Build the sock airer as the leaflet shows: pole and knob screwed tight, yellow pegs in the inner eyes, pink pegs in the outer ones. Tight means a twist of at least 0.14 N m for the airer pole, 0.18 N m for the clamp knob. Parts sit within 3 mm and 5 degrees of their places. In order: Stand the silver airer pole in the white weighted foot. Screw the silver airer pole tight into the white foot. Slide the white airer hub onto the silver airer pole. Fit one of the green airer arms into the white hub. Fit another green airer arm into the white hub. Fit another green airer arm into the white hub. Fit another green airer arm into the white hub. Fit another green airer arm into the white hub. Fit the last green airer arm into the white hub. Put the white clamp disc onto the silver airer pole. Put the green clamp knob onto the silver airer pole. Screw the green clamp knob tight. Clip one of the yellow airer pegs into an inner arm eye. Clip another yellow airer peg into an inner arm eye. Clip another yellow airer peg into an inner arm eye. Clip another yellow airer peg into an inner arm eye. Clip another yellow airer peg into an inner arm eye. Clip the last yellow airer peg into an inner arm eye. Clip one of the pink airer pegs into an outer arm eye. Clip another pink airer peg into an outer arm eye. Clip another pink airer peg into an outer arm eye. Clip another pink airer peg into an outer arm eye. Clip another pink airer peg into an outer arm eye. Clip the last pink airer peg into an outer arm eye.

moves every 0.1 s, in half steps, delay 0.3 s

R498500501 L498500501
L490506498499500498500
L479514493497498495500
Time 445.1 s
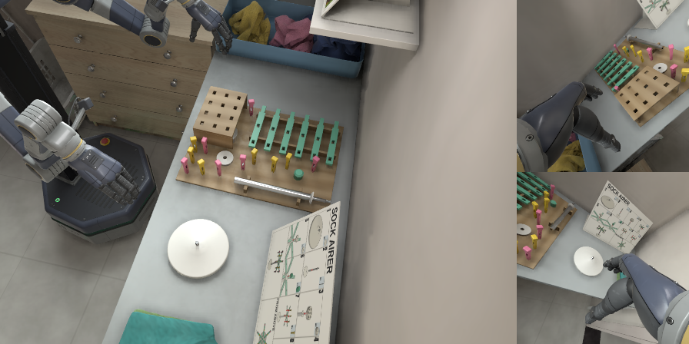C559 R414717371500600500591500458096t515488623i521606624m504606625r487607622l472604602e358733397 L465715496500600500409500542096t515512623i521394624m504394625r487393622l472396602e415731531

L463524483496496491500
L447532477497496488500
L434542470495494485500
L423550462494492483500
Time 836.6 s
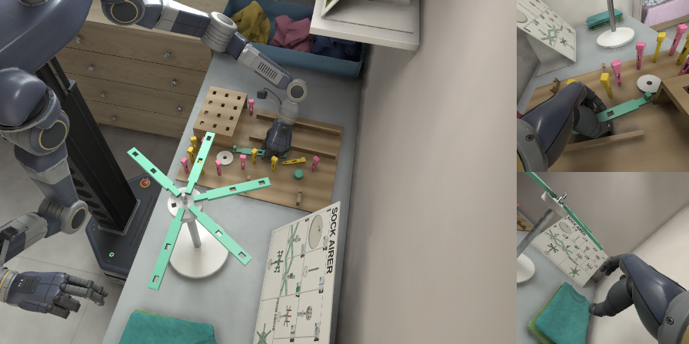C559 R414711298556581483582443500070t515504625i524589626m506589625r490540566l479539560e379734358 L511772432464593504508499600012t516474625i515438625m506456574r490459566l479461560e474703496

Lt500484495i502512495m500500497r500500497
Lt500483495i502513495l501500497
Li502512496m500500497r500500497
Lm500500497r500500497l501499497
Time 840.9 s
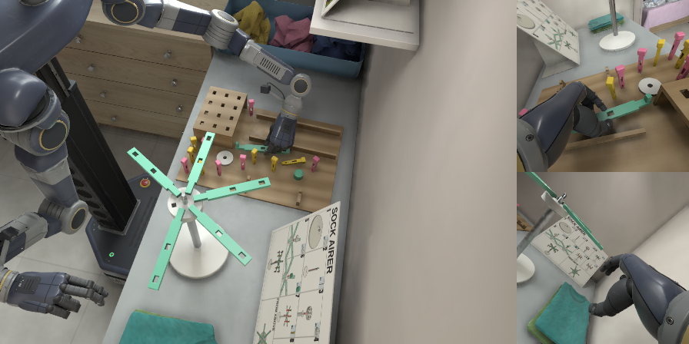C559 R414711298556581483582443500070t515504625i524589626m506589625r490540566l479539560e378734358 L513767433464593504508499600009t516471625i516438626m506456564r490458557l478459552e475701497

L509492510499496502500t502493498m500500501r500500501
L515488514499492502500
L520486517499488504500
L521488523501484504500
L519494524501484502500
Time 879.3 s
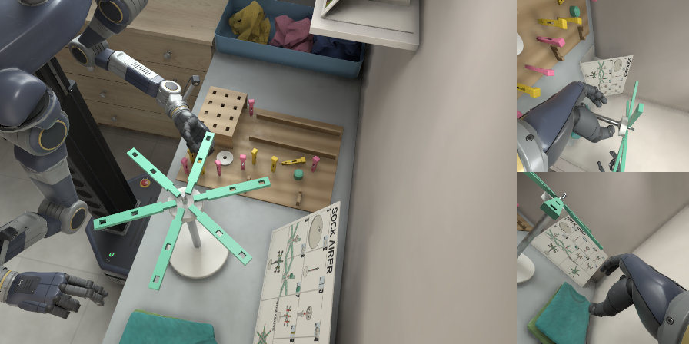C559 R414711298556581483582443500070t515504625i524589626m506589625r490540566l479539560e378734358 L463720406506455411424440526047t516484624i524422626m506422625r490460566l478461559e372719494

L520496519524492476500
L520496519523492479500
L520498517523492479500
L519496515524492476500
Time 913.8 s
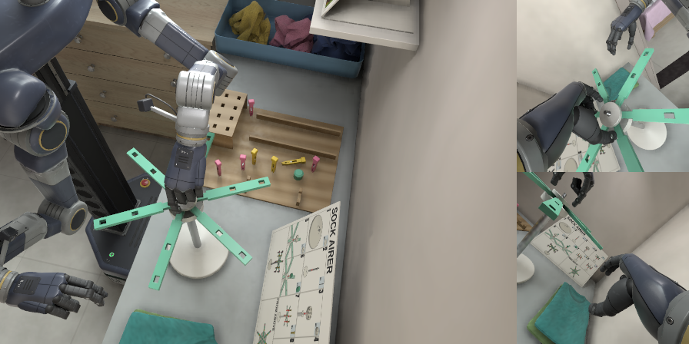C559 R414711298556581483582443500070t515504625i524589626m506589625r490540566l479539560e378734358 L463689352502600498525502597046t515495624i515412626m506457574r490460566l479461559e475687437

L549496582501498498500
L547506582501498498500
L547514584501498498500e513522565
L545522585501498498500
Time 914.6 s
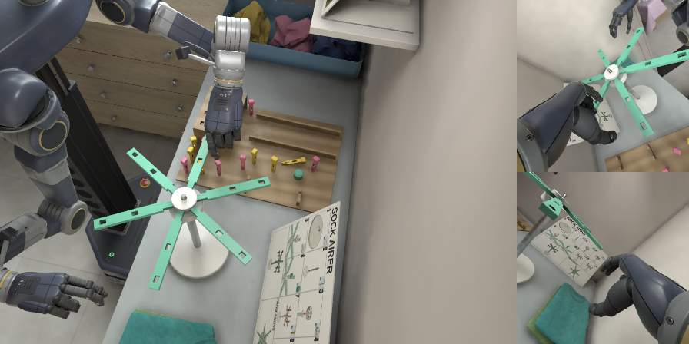C559 R414711298556581483582443500070t515504625i524589626m506589625r490540566l479539560e378734358 L483684384506600498521500598046t515495624i515412626m506457574r490460566l479461559e483691459

L542546571501500498500
L546552559501500496500
L551562546
L555572532499500498500
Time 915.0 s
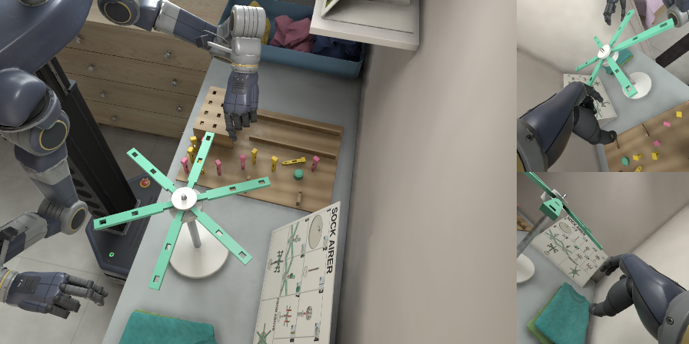C559 R414711298556581483582443500070t515504625i524589626m506589625r490540566l479539560e378734358 L492692401509600497522501598046t515495624i515412626m506457574r490460566l479461559e481698476

L557578523499500496500
L556578515
L555578509e486514510
L556580505501500498500
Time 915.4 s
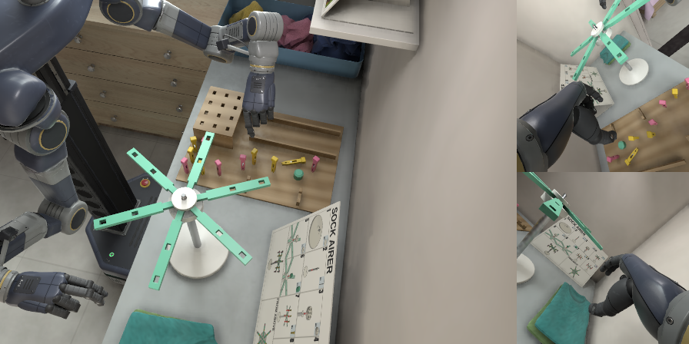C559 R414711298556581483582443500070t515504625i524589626m506589625r490540566l479539560e378734358 L503705412510599497522500598046t515495624i515412626m506457574r490460566l479461559e475705484

L557578502501500496500
L556578500
L558578498
L555570495
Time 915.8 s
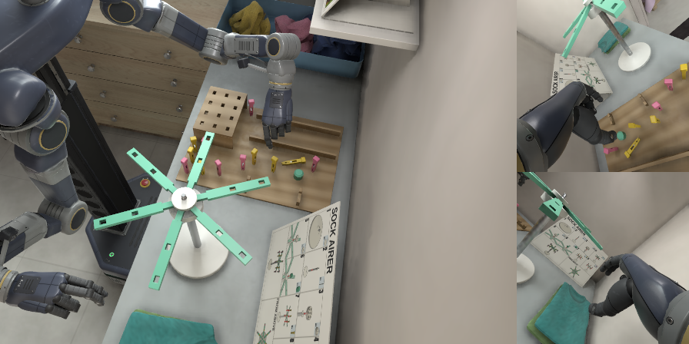C559 R414711298556581483582443500070t515504625i524589626m506589625r490540566l479539560e378734358 L516722414512599497522500598046t515495624i515412626m506457574r490460566l479461559e472709486

L548560492
L537546491
L525534493
L513520496
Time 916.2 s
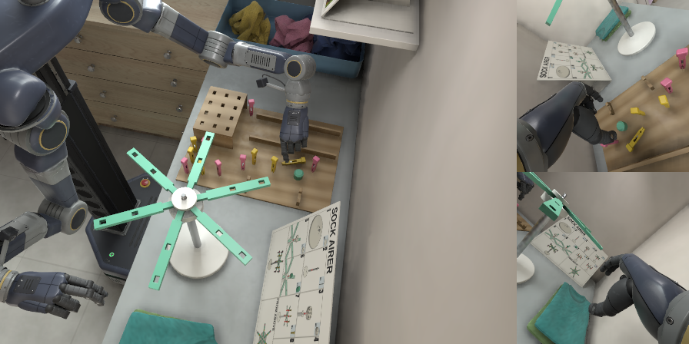C559 R414711298556581483582443500070t515504625i524589626m506589625r490540566l479539560e378734358 L529738413513599498522500598046t515495624i515412626m506457574r490460566l479461559e473709483

hold
hold
hold
hold
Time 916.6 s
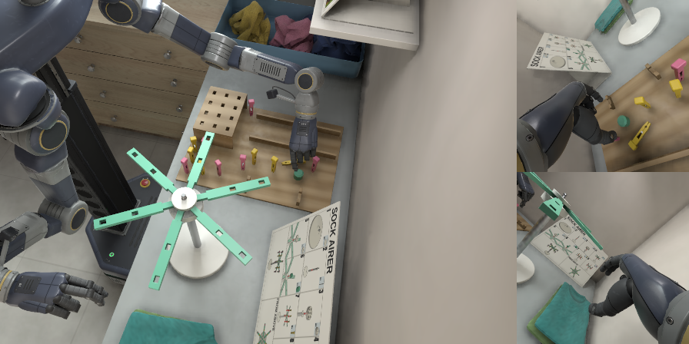C559 R414711298556581483582443500070t515504625i524589626m506589625r490540566l479539560e378734358 L535746412513599498522500598046t515495624i515412626m506457574r490460566l479461559e475707479

hold
hold
L498500501
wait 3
L500512500499498498500t500499500
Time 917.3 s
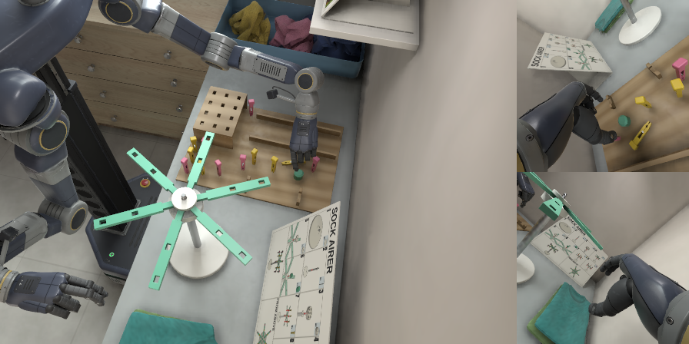C559 R414711298556581483582443500070t515504625i524589626m506589625r490540566l479539560e378734358 L535746412513599497522500598046t515495624i515412626m506457574r490460566l479461559e475707479

L500522500499496498500t500490500i500509500
L500534500498494499500t500488500i500511500
L502544499498492499500i500510500
L502548499499492498500t500497500i500503500m500500499r500500499
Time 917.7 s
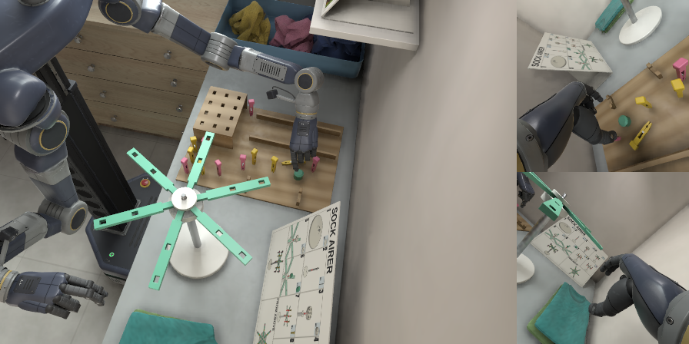C559 R414711298556581483582443500070t515504625i524589626m506589625r490540566l479539560e378734358 L535746412514599497521500598046t515495624i515412626m506457574r490460566l479461559e474707479

L502548499i500502500m499500500r500499500
L502548499499498498500i500504500
L504546499t501495499i501508499m500500499r500500499l500500499
L504538501t500499500i500500499m501500500r500501500l500501500
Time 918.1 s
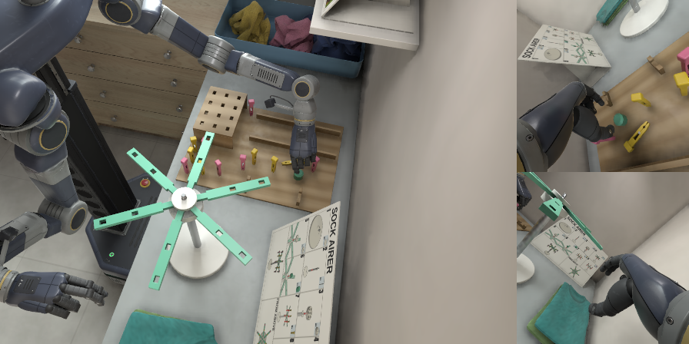C559 R414711298556581483582443500070t515504625i524589626m506589625r490540566l479539560e378734358 L536755411515599497516500599029t515483624i515423626m506457574r490460566l479461559e472710478

L502528501i500498500
L500516500m500500501r500500501
L498506501
hold
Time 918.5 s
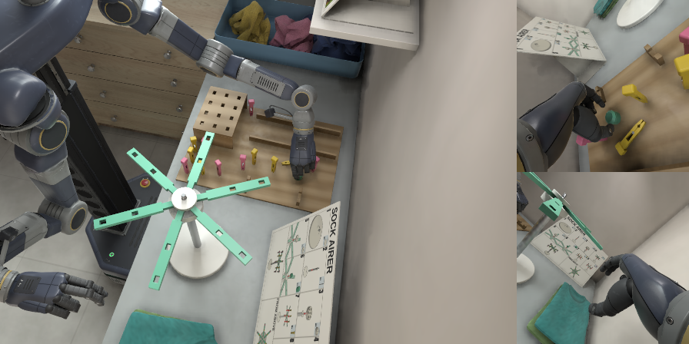C559 R414711298556581483582443500070t515504625i524589626m506589625r490540566l479539560e378734358 L537764411515599497515500599024t515481624i515428625m506457573r490460565l478461559e471711476

hold
L501506502
L502512501
L502518499
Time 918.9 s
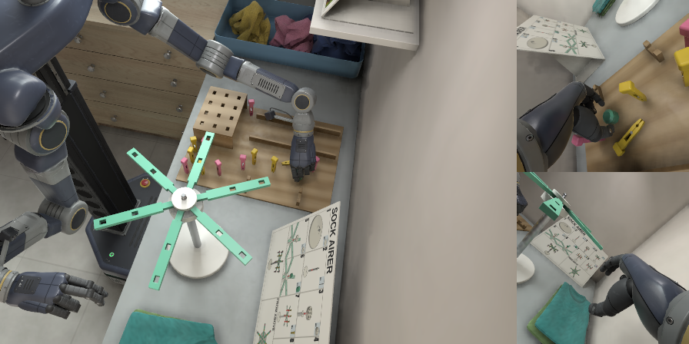C559 R414711298556581483582443500070t515504625i524589626m506589625r490540566l479539560e378734358 L537766411516599497515500599028t515483624i515424625m506457574r490460566l478461559e471711476

L502520499
L502516501
L501512502
hold
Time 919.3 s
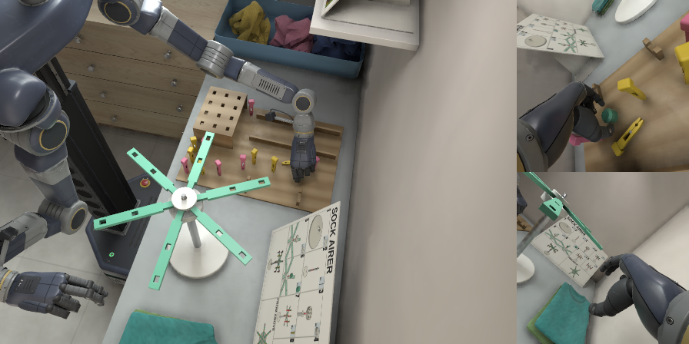C559 R414711298556581483582443500070t515504625i524589626m506589625r490540566l479539560e378734358 L538768411515599497515500599028t515483625i515424626m506457574r490460566l478461559e471711475

L498504501
hold
hold
Lt500495500i500504500
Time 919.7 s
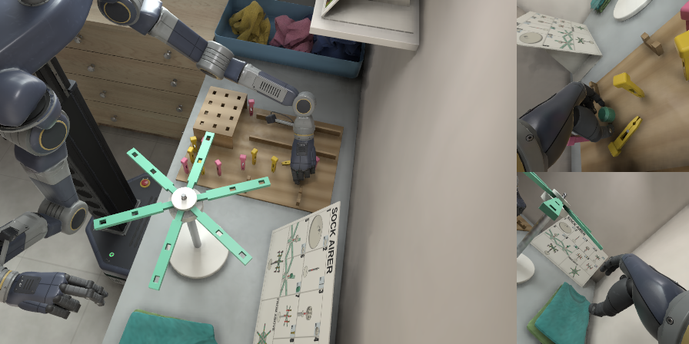C559 R414711298556581483582443500070t515504625i524589626m506589625r490540566l479539560e378734358 L538771411515599497515500599028t515483625i515424626m506457574r490460566l478461559e471711474

Lt500494500i500505500
Lt500494500i500505500
Lt500495500i500505500
Lt500496500i500505500
Lt500496500i500506500
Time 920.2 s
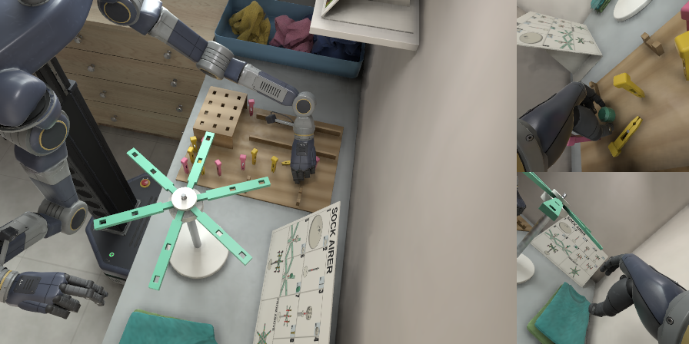C559 R414711298556581483582443500070t515504625i524589626m506589625r490540566l479539560e378734358 L538771411516599497515500599021t515478625i515428626m506457574r490460566l478461559e471711474

Lt500498499i500503499
Lt501492498i501508498m500500498r500500498l501499499
Lt501486496i502513496m500500497r500500497l501499497
Lt501484496i502515496m500500497r500500497
Lt501484496i502515496m500500497r500500497l501500497
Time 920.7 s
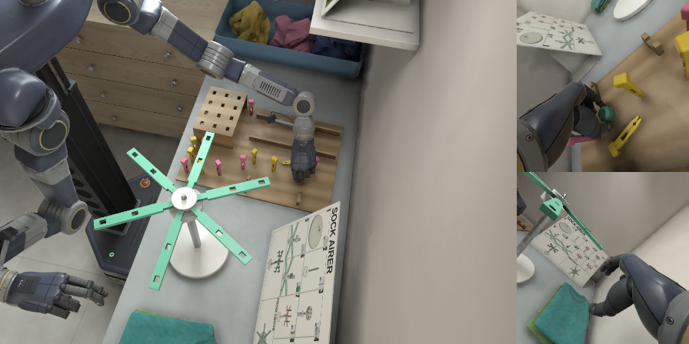C559 R414711298556581483582443500070t515504625i524589626m506589625r490540566l479539560e378734358 L538771411516599497515500599016t515475625i515432626m506457574r490460566l478461559e471711474

L498500501m500500497r500500497
L498490501t501490498i501510498m500500497r500500497l500500498
L496478501t500493499i500507499m500500497r500500497l500500498
L492462502m500500497l500500498
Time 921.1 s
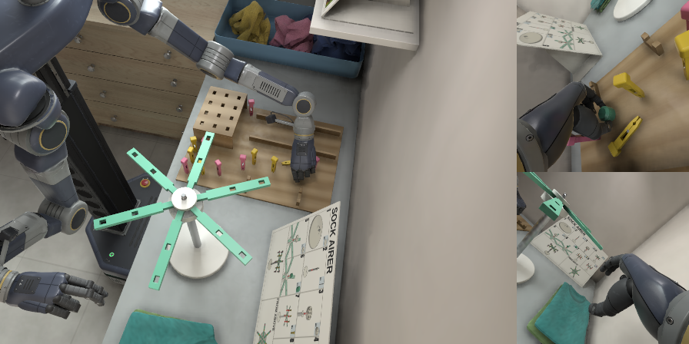C559 R414711298556581483582443500070t515504625i524589626m506589625r490540566l479539560e378734358 L538771411516599497515500599014t515474624i516433625m506457571r490460563l479461556e471711474

L488452503i501508498m500500497r500499498l500499498
L488446503t501493498r500499498
L490446503m500499498l500499499
L490444503
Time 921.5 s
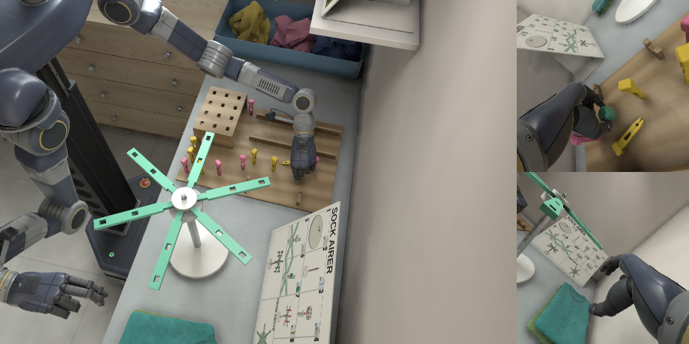C559 R414711298556581483582443500070t515504625i524589626m506589625r490540566l479539560e378734358 L538766411516599497515500599015t515474624i515432626m506457567r490460559l479461554e471711475

L490446501i501507498m500499499r499499499l500499499
L490458503
L492472502
L496488501
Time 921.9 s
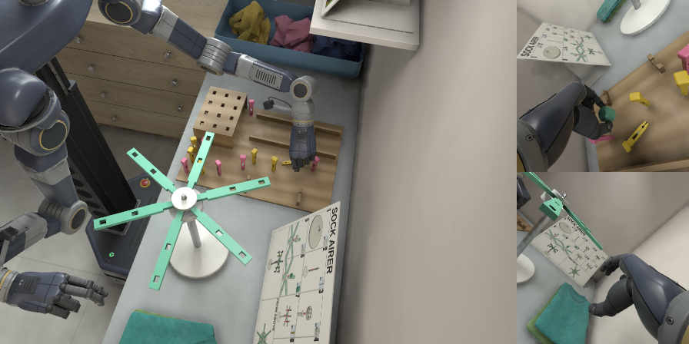C559 R414711298556581483582443500070t515504625i524589626m506589625r490540566l479539560e378734358 L536753412516599497515500599016t515475624i515433625m506456564r490459558l479459552e471711479

L498498501
hold
hold
L492490502
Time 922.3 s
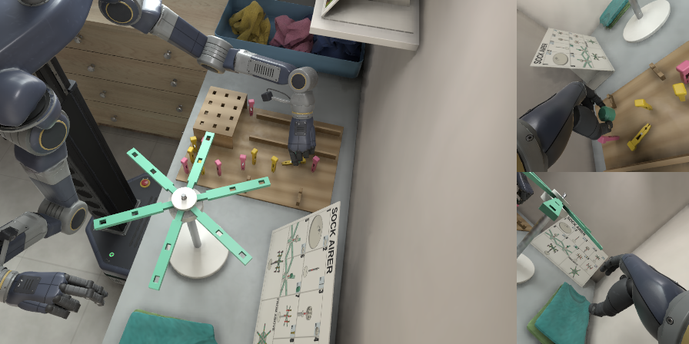C559 R414711298556581483582443500070t515504625i524589626m506589625r490540566l479539560e378734358 L534746412516599497515500599016t515475624i515433625m506455564r490459557l478458551e471711480

L482478503e498502513
L470466505
L460456507
L452444508t501491498r500499499
L448436509500498500500
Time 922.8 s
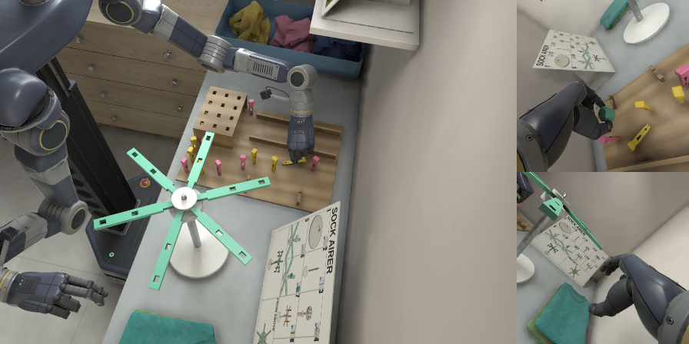C559 R414711298556581483582443500070t515504625i524589626m506589625r490540566l479539560e378734358 L533744412516599497515501599016t515475624i515433625m506455564r490459557l478458551e471711481

R498502501 L448432507t501490498i501510498m500500499
L447432505501496502500t501488497i501512497
L446430501501494502500t501487497i502513497r500499499
L448430499500494500500t501485496i502515496e512486505
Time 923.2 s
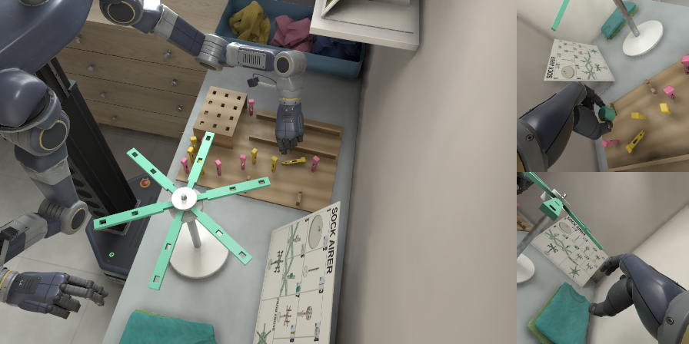C559 R414711298556581483582443500070t515504625i524589626m506589625r490540566l479539560e378734358 L523731413516599497514501599015t515474624i515432625m506455564r490458556l478458551e469713484

L449432496500494500500t501483496i502516496
L452434493501492502500
L452434487501492502500
L451432481500492500500i503517495
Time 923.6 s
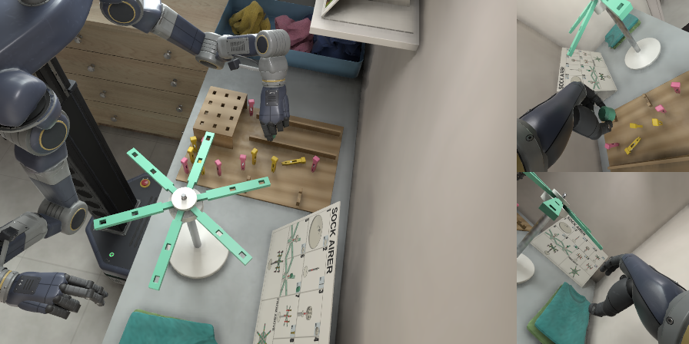C559 R414711298556581483582443500070t515504625i524589626m506589625r490540566l479539560e378734358 L512716414516599498511501599015t515474624i515433625m506455563r490457556l478458551e470712486

L450434473500492500500t501487497i503514496
L450442463500494500500t501489497i502513496
L452452449t500490498i501511497e531458462
L455460440500498500500t500493499i500507499e533446470
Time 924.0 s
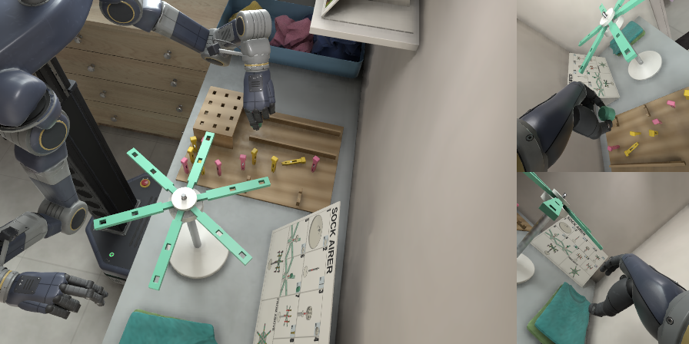C559 R414711298556581483582443500070t515504625i524589626m506589625r490540566l479539560e378734358 L501700411516599499504500600014t515473624i515433625m506455563r490457556l478458551e475706483

L456468436i501506499
L458472433
L459476431i502508498m500500501r500500501e513462444
L458478429
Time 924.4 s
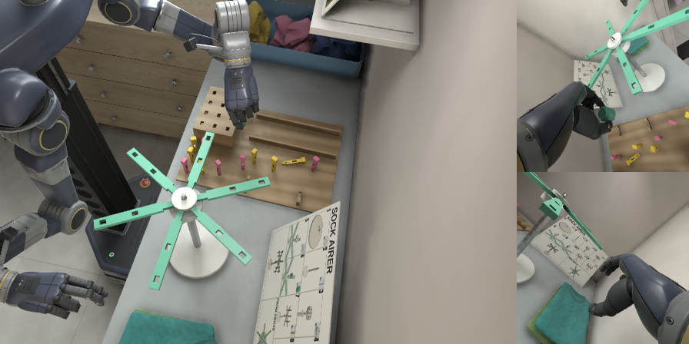C559 R414711298556581483582443500070t515504625i524589626m506589625r490540566l479539560e378734358 L491689400517599500501500600015t515474624i515433625m506455563r490457556l478458551e482696475

L458480429
L458482427
L457488425
L455496424
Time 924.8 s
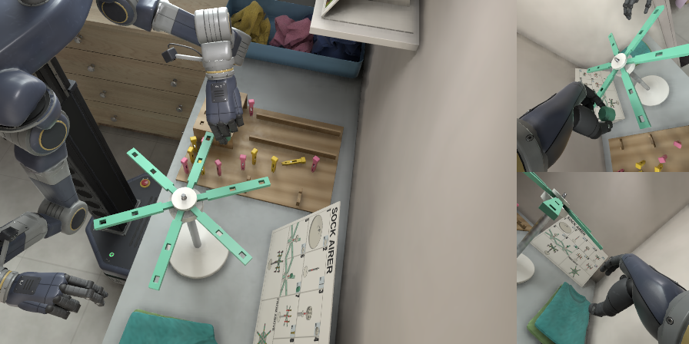C559 R414711298556581483582443500070t515504625i524589626m506589625r490540566l479539560e378734358 L482683385516599500501500600015t515474625i516433625m506455563r490457557l478458551e485687463

L455502426t501491498
L457508429
L461518438t502489497i501509497m500500499r500500499
L466522447t502488497i501511497e484496467
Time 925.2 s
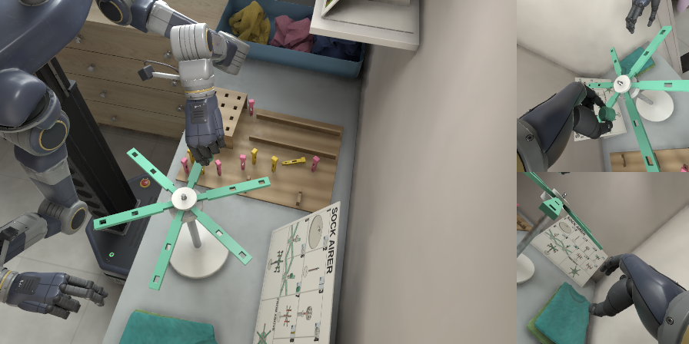C559 R414711298556581483582443500070t515504625i524589626m506589625r490540566l479539560e378734358 L473679368516599500501500600015t515474625i516433625m506455564r490457557l478458551e483681448

L474520462t501487497i501513497
L483516476t500489497i501512497
L490510488t500491498i501510498
Lt500494498i501507498
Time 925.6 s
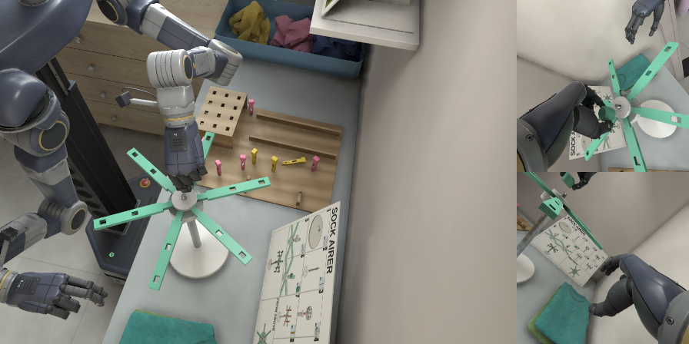C559 R414711298556581483582443500070t515504625i524589626m506589625r490540566l479539560e378734357 L465682353516599500501500600015t516474624i515433625m506455563r490457556l478458551e478678437

L499502502498500501500
Lm500500501
Lt501492499
L497504503
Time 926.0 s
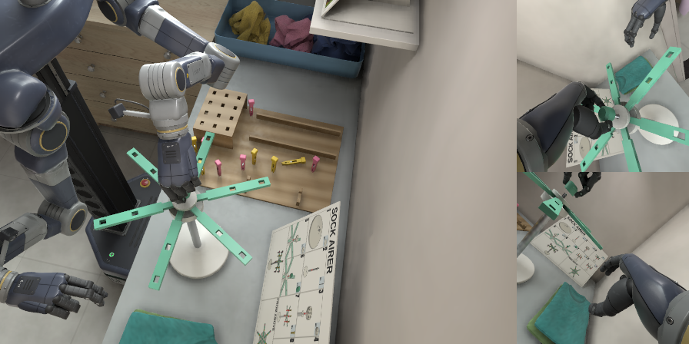C559 R414711298556581483582443500070t515504625i524589626m506589625r490540566l479539560e378734357 L462684349517599500501500600015t515474624i515433625m506455563r490457556l478458551e477679435

L497508503
L497510505
L497508505499500502500
L497508503
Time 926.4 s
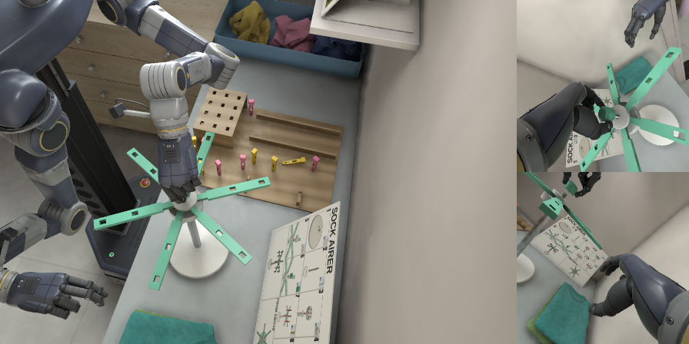C559 R414711298556581483582443500070t515504625i524589626m506589625r490540566l479539560e378734357 L462684349516599499501501600015t515474624i515433625m506455564r490457556l478458551e477679435

L497510503
hold
hold
hold
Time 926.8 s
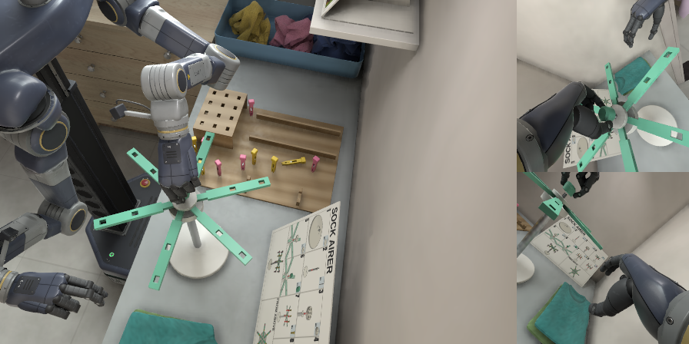C559 R414711298556581483582443500070t515504625i524589626m506589625r490540566l479539560e378734357 L462686350515599499501501600015t515474624i515433625m506455564r490457556l478458551e477681436

hold
hold
L499502504
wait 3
Lt499492498i501507499
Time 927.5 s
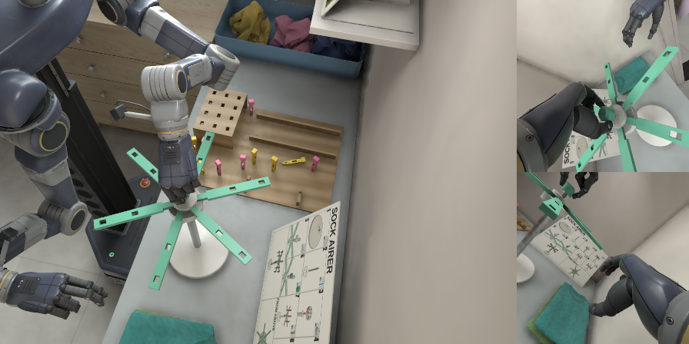C559 R414711298556581483582443500070t515504625i524589626m506589625r490540566l479539560e378734357 L462686350515599499501501600015t515474624i515433625m506455564r490457556l478458551e477681436

L501502502
L501502502502500499500
hold
hold
Lt501494498
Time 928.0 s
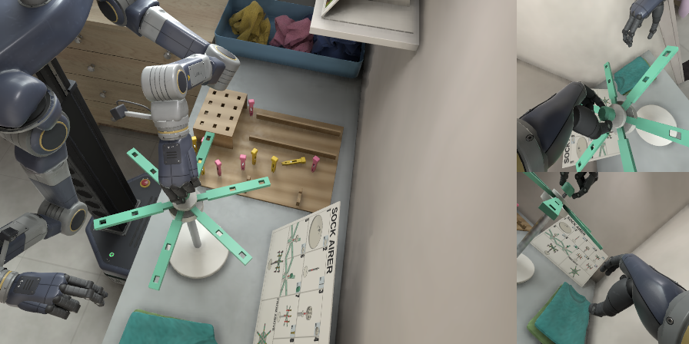C559 R414711298556581483582443500070t515504625i524589626m506589625r490540566l479539560e378734357 L462687350515599499501501600015t514474624i515432625m506455564r490457556l478458551e477681436

hold
L498502501
hold
hold
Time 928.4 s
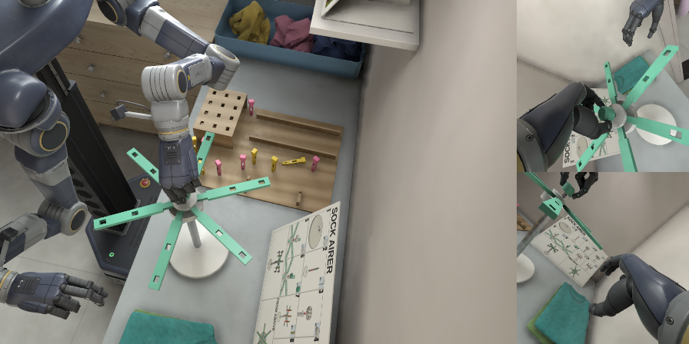C559 R414711298556581483582443500070t515504625i524589626m506589625r490540566l479539560e378734357 L462686350515599500501500600015t514474624i515432625m506455564r490457556l478458551e477681436

hold
L498502501
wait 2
L499504502
hold
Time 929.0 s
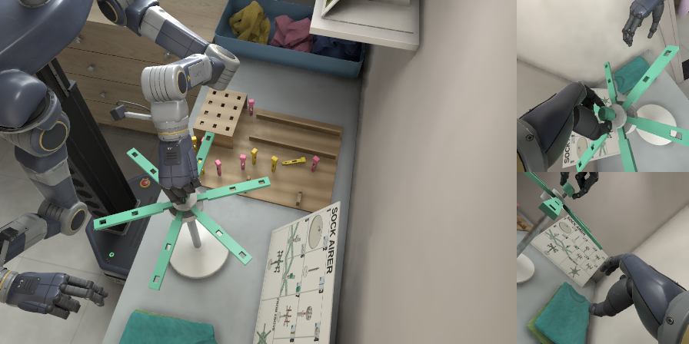C559 R414711298556581483582443500070t515504625i524589626m506589625r490540566l479539560e378734357 L462687350515599500501500600015t514474624i515432625m506455564r490457556l478458551e477681436

L499506502
hold
hold
L501504502
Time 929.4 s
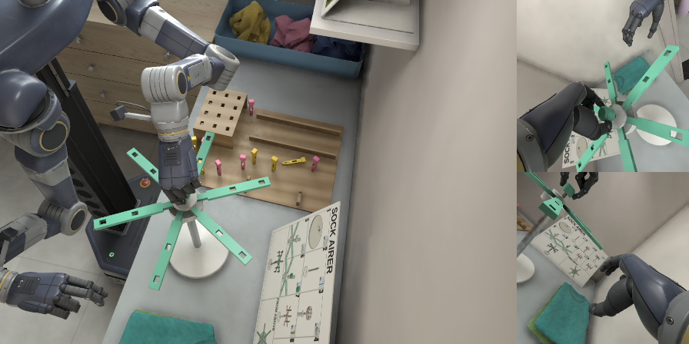C559 R414711298556581483582443500070t515504625i524589626m506589625r490540566l479539560e378734357 L462687350515599500501500600015t514474624i515432625m506455564r490457556l478458551e477681436

hold
L499504502
hold
L499504502
hold
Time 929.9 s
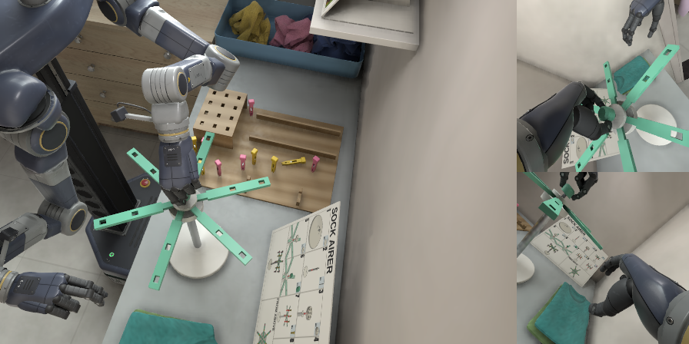C559 R414711298556581483582443500070t515504625i524589626m506589625r490540566l479539560e378734357 L462687350515599500501500600015t514474624i515432625m506455564r490457556l478458551e477681436

Lt502493499
L499504502
hold
hold
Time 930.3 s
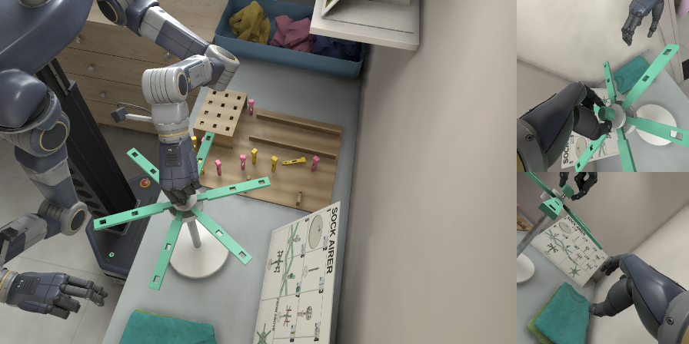C559 R414711298556581483582443500070t515504625i524589626m506589625r490540566l479539560e378734357 L462688350515599500501500600015t514474624i515432625m506455564r490457556l478458551e477681436

hold
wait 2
L498504501
hold
L499506502
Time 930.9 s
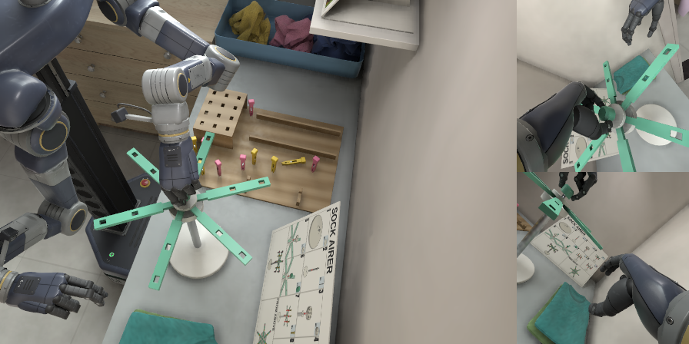C559 R414711298556581483582443500070t515504625i524589626m506589625r490540566l479539560e378734357 L462688350515599500501500600015t516474624i515432625m506455564r490457556l478458551e477682436

L499506502
hold
L499504502t499493499
hold
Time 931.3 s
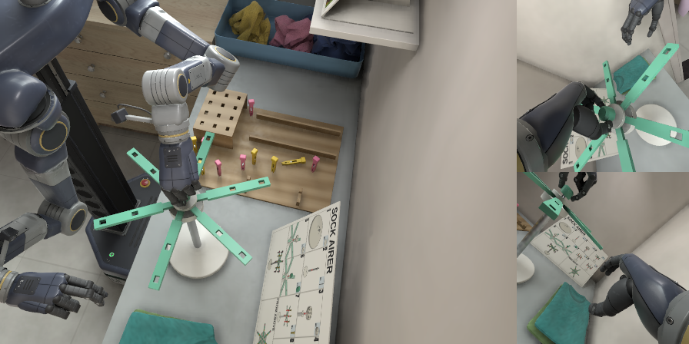C559 R414711298556581483582443500070t515504625i524589626m506589625r490540566l479539560e378734357 L462689350515599500501500600015t515474624i515433625m506455564r490457556l478458551e477682436

L499504502
L499504502
L499504502
L499504502
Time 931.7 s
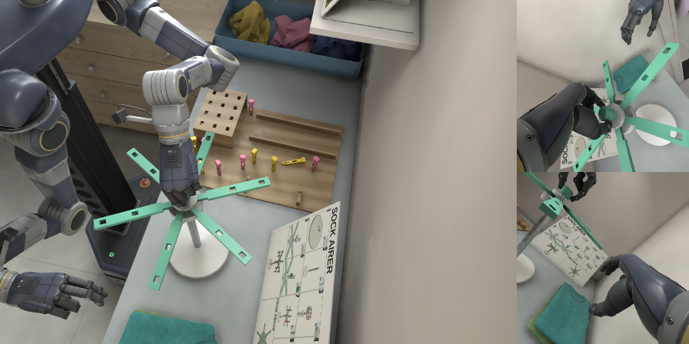C559 R414711298556581483582443500070t515504625i524589626m506589625r490540566l479539560e378734357 L462689350515599500501500600015t514474624i515433625m506455564r490457556l478458551e477682436

hold
L501506502
hold
L499500502t501491498i501509498
Lt502490498i502510498
Lm500500499
R499500502 Lt501489498
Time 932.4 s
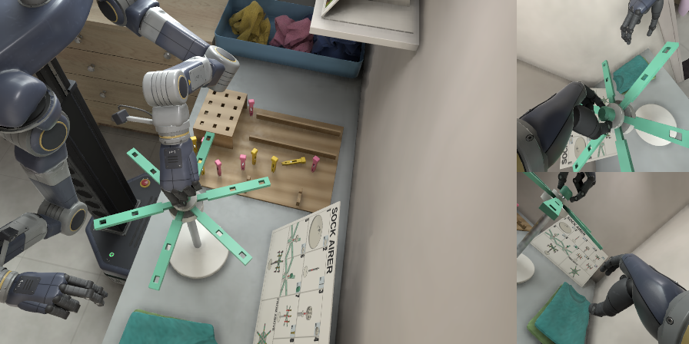C559 R414711298556581483582443500070t515504625i524589626m506589625r490540566l479539560e378734357 L462689350515599499501500600015t514474624i515433625m506455564r490457556l478458551e477683436

L499502502
hold
Lt501492498i501508498
L498504501
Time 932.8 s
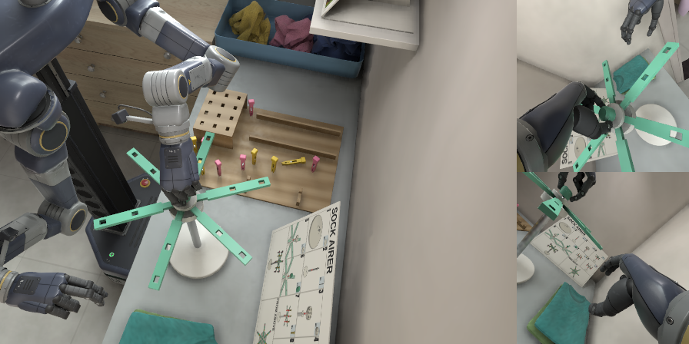C559 R414711298556581483582443500070t515504625i524589626m506589625r490540566l479539560e378734357 L462689350515599500501500600015t515474624i516433625m506455563r490457556l478458551e477682436

hold
L499506502m500500501
hold
L499504502500504500500t501490498
L499504502500510500500t501489498i501510498
L499506502500518500500t501487497i501512497m500500499
L499506502500526500500t501486496i502514496
L499504502500530500500t501484496i502516496
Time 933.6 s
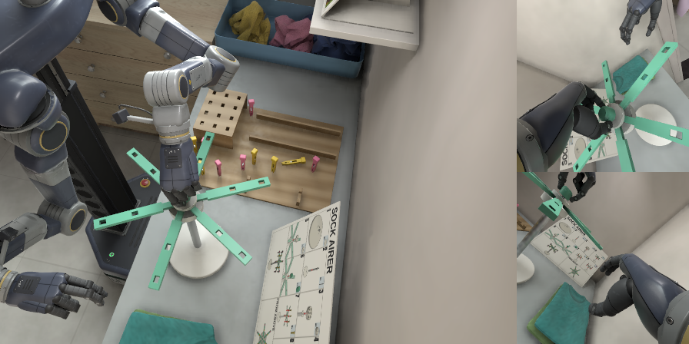C559 R414710298556581483582443500070t515504625i524589626m506589625r490540566l479539560e378734357 L462689350515599499503500600015t515474624i515433625m506455564r490457556l478458551e477683436

L499504502500532500500t501483495i503517495
L499504502500534500500
L499504502500536500500m500499500
L499504502500536500500
